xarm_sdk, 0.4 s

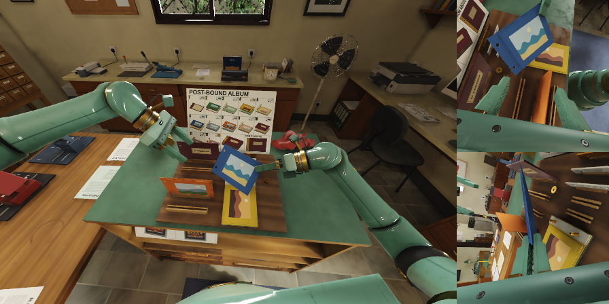R 438 -156 147, 25 86 -45, 44 -51 -74, 4. L 480 83 231, -13 -61 -78, -98 20 1, 69. Base. Head -7 46. Camera 124 -10 570, 69 -8 -72, -12 -99 0
right.set_servo_cartesian([438.1, -156.3, 147.1, -121.3, -30.2, 1.0])
right.set_gripper_position(32)
left.set_servo_cartesian([479.5, 83.0, 230.7, 179.6, -38.6, -101.1])
left.set_gripper_position(536)
base.move(0.0, 0.0, 0.0)
head.move(-6.9, 45.7)

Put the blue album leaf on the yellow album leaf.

right.set_servo_cartesian([404.0, -161.5, 132.9, -113.0, -20.7, -15.5])
right.set_gripper_position(3)
left.set_servo_cartesian([479.5, 83.1, 230.7, 179.7, -38.6, -101.2])
base.move(0.0, -0.1, 0.0)
head.move(-7.0, 45.8)
